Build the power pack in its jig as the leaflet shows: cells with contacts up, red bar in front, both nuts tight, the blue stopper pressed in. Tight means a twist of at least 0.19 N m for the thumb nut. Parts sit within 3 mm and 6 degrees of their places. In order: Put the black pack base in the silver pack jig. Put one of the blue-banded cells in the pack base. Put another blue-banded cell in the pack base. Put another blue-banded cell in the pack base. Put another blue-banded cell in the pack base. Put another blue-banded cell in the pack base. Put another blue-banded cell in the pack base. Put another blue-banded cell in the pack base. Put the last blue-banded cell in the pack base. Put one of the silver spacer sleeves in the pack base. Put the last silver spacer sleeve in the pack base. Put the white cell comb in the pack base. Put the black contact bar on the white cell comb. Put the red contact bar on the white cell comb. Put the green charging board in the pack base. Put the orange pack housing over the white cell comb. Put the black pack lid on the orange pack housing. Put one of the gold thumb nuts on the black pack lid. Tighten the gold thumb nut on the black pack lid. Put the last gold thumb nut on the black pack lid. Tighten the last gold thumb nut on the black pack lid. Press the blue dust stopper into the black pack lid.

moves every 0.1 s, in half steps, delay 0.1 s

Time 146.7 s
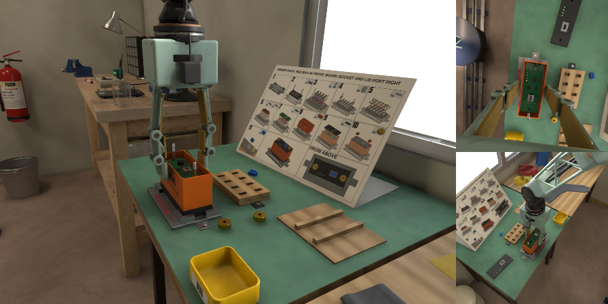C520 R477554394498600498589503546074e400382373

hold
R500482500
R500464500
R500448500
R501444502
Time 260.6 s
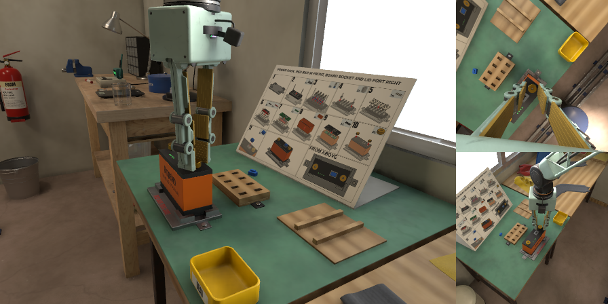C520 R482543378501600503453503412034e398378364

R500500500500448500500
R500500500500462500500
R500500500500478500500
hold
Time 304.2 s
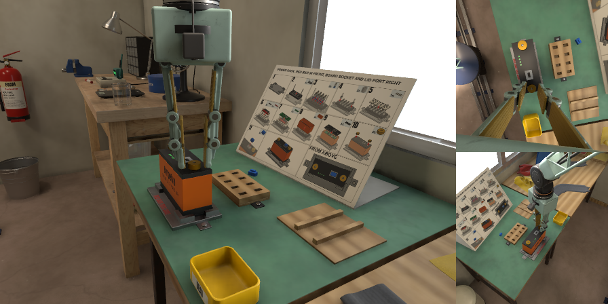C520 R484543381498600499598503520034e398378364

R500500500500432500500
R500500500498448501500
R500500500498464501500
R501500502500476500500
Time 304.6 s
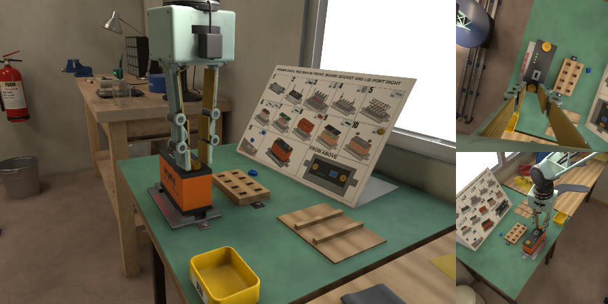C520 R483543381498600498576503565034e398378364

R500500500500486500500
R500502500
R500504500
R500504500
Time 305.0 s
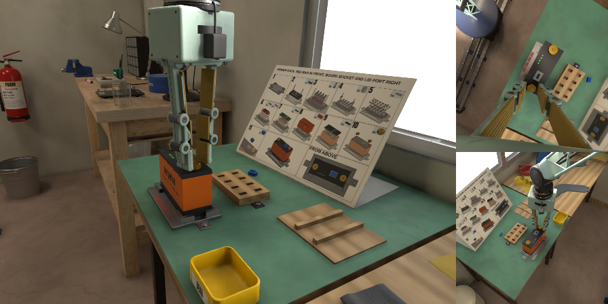C520 R483544381498600497568503574034e398379364

R500504500
R500504500
hold
hold
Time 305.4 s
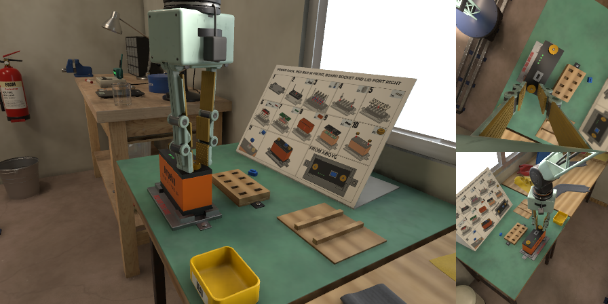C520 R483545381498600497568503573034e399379364

hold
R500500500500500500476
hold
hold
hold
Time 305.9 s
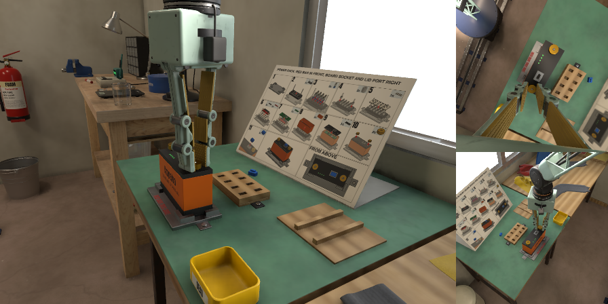C520 R483545381498600497568503573024e399379364

R500500500
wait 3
R500500500500506500500
R500500500500514500500
R499500498500524500500
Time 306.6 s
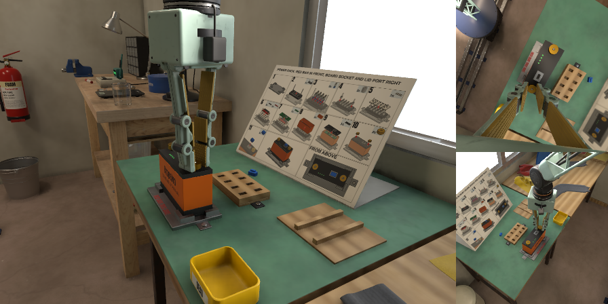C520 R483545381498600497569503573023e399379364

R499500498500530500500
R499500498500526500500
R500500500500518500500
R500500500500510500500
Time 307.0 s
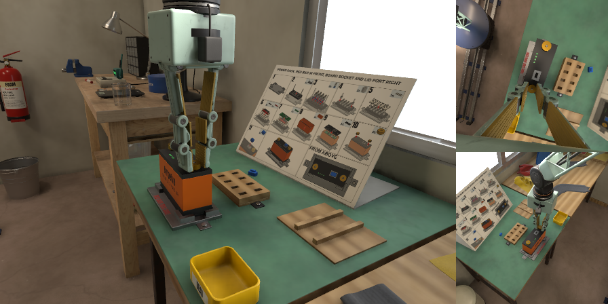C520 R483545381498600498581503559023e399379364

R500500500500506500500
hold
hold
R500500500500514500500
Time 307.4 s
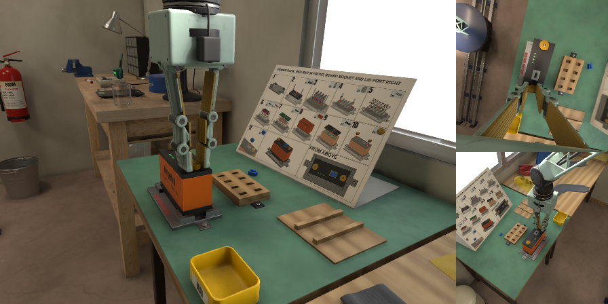C520 R483545381498600498583503556023e399379364

R500500500500528500500
R500500500500534500500
R500500500500532500500
R500500500500520500500
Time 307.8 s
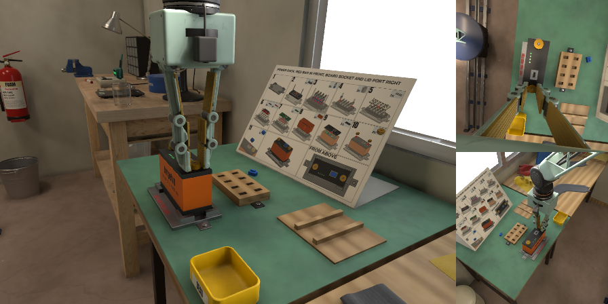C520 R484545381497600498590503543023e399379364

hold
hold
R501500502500514500500
R501500502500526500500
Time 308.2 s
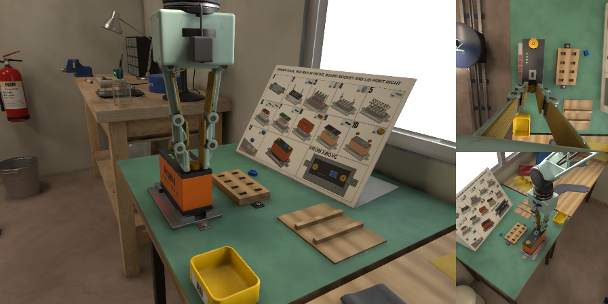C520 R484545381497600498593503535023e399379364

R501500502500532500500
R500500500500530500500
R500500500500520500500
hold
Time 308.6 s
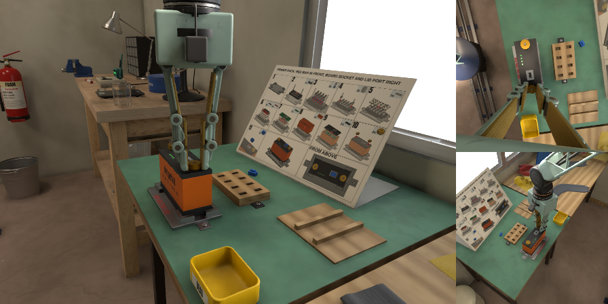C520 R484545381497600499599503516023e399379364

hold
R500500500500500500515
R500500500500500500510
hold
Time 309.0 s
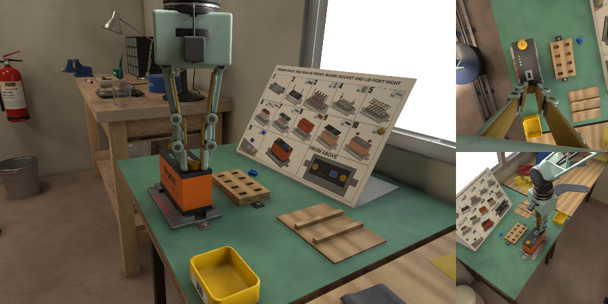C520 R484545380497600499599503513025e399379364

hold
hold
hold
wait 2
R500482500
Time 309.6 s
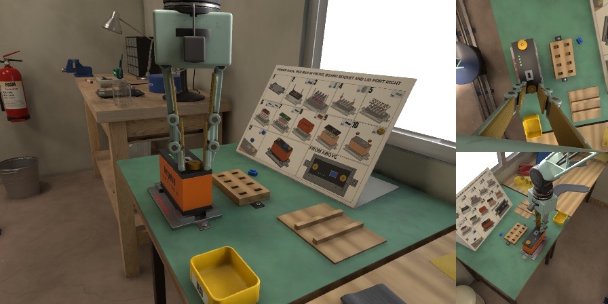C520 R484545380497600499599503513033e399379364

R499464503499500498489
R504450512495496496500
R511454521490492494500
R520476537482488492500
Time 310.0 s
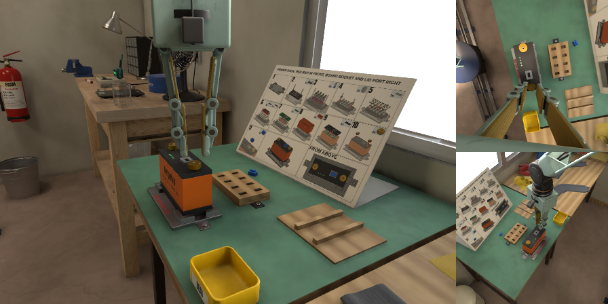C520 R484537382499600497599501514022e395376365

R527498551475484486500
R532514560471480484500
R534512559470480482500
R535510561469480480500
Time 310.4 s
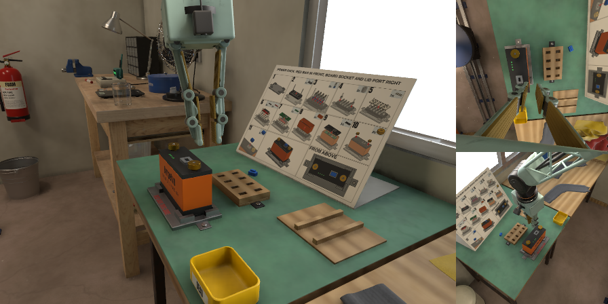C520 R490536393509598481596497527022e394377377

R534512564469480480500
R531510563471480479500
R530508561471480479500
R529510559471480479500
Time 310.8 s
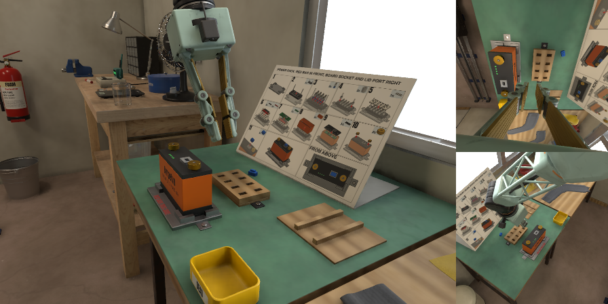C520 R497538405524590464591492541022e393383394

R530512561471480479500
R529512559471480479500
R529512559471480479500
R528520553471478479500
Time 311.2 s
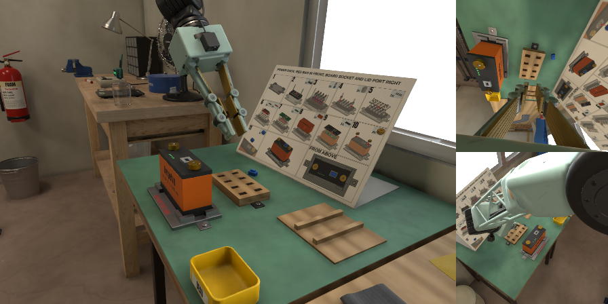C520 R503540418540578452583491555022e393392409

R528528548471478479500
R525540543471478479500
R523548540471480479500
R521554534472480481500
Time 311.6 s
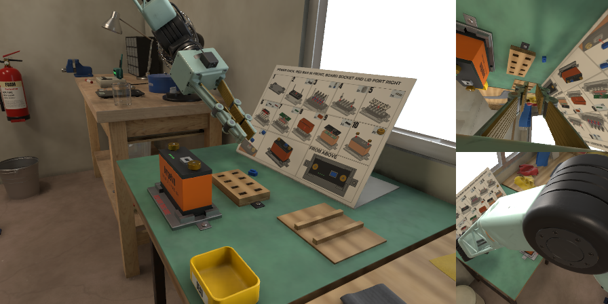C520 R508547428556562444574494568022e394405423

R520556530472480481500
R514548522477482483500
R508540516484484486500
R505534509491490491500
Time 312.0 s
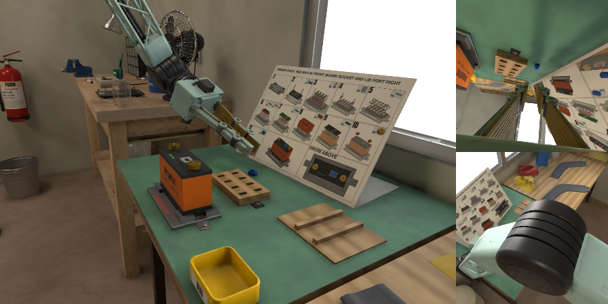C520 R511557434568545442565499576022e397422434

R504536507
R500536504
R499530503
R499520503
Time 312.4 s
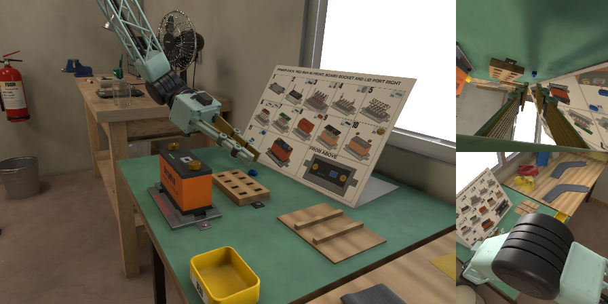C520 R512564435571542443563500578022e398431437

R500508500
hold
hold
R500506500
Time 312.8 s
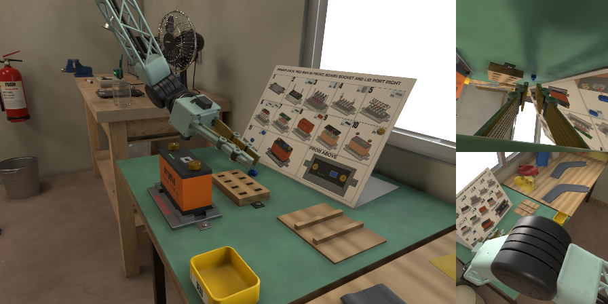C520 R512566435571542443562500578022e399432438

R500512500
R501518502
R500518500
R500516500
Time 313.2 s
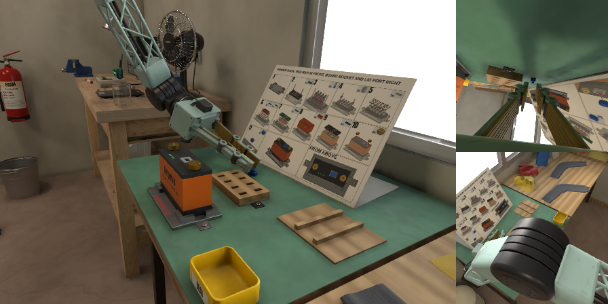C520 R512569435571542443562500578022e399434438

R500514500
R500508500
hold
hold
